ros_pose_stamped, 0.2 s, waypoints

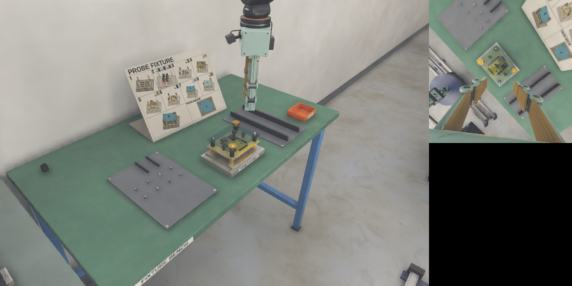R 832 -242 238, 0 0 -100, 67 -74 0, 80. Base. Camera 277 534 710, 55 -60 -57, -73 -68 1
pose: {position: {x: 0.8317, y: -0.2415, z: 0.2382}, orientation: {x: 0.933, y: 0.359, z: 0.001, w: 0.002}}
gripper: {position: 0.0796}
base: {forward: 0.0000, left: 0.0000, turn_left: 0.000}

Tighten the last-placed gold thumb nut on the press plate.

finished: true
